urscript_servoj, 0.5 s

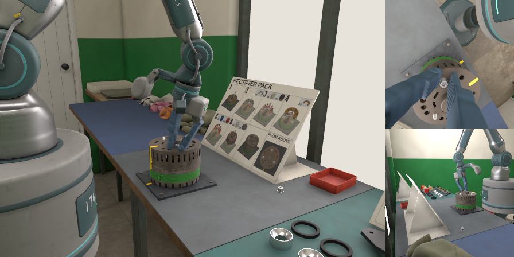R joints -18 27 130 19 35 -61, 360 154 133, -23 12 -97, -85 46 26, 17. Torso joints 255. Camera 328 -631 399, 10 96 -27, 99 -11 0
servoj([-0.3090, 0.4766, 2.2661, 0.3337, 0.6073, -1.0585])
rq_move(208)
set_torso([0.255])

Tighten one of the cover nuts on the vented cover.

servoj([-0.3463, 0.4988, 2.2183, 0.1894, 0.6690, -1.2566])
